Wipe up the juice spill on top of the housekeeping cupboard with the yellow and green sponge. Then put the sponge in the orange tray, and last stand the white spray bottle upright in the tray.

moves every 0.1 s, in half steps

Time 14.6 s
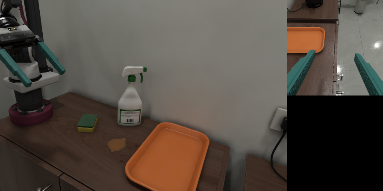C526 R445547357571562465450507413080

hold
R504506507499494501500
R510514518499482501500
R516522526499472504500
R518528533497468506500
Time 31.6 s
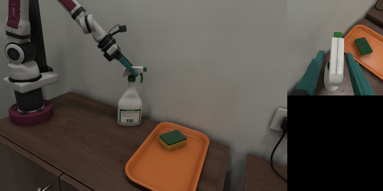C526 R497565436571570509513500401037

R500500500500500500460
R500500500500500500471
hold
hold
hold
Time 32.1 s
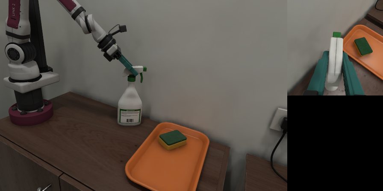C526 R497565436571570509514500401024

hold
R503490497
R507480490
R519468471
R530458451501498496500
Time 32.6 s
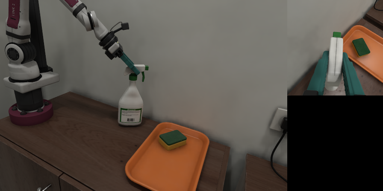C526 R500562431570571510514501401024

R538446434
R544444421498502496500
R549452414
R553456415
R551468411
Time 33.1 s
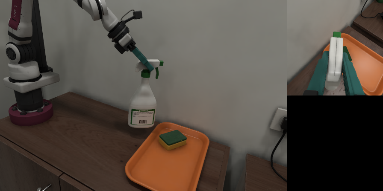C526 R511551410570571511514501401024

R551480408497504497500
R554490408
R550502409
R551514411
R554524416
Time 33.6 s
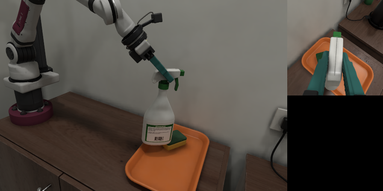C526 R525553386571570510513501401024

R552536431
R544544445
R529540467500500500500
R514530485
R504520496
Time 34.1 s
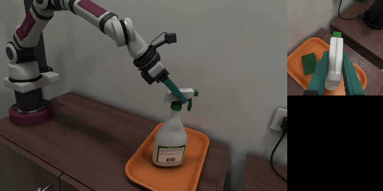C526 R534563375571569510513500401024

R501512501
R500504503
hold
hold
hold
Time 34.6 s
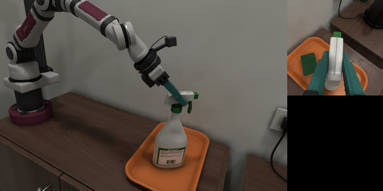C526 R534565376571570510513500401024

R500500500500500500536
R500500500
hold
hold
hold
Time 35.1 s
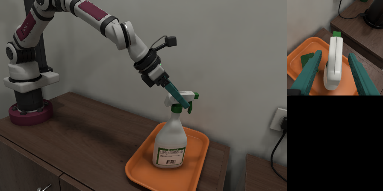C526 R534564376571570510513500401060

hold
R497498500
R490490499
R479480496
R466468495
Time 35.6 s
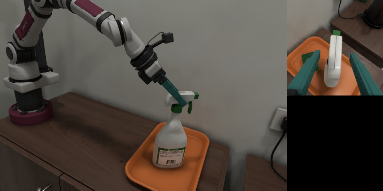C526 R531561375571569510513500401060

R453454494500498500520
R443444493
R436440492
R443446493
R456458494
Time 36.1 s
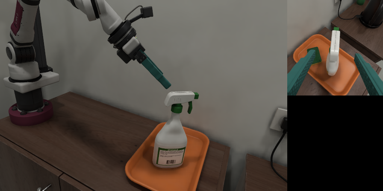C526 R516547373572569510514500401080

R476478496500500503500
hold
hold
hold
hold
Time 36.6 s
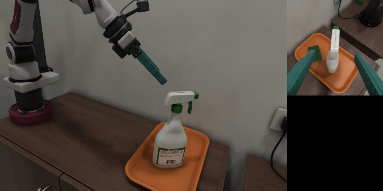C526 R514545373571570510514500401080

hold
hold
hold
hold
hold
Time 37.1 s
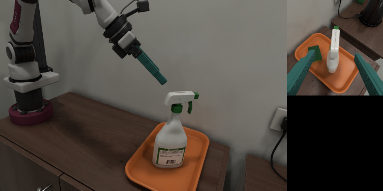C526 R514545373571570510514500401080

hold
hold
hold
hold
hold
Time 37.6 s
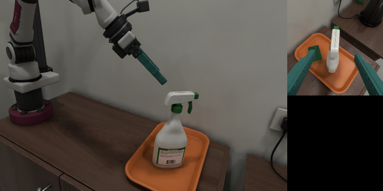C526 R514545373571570510514500401080

done
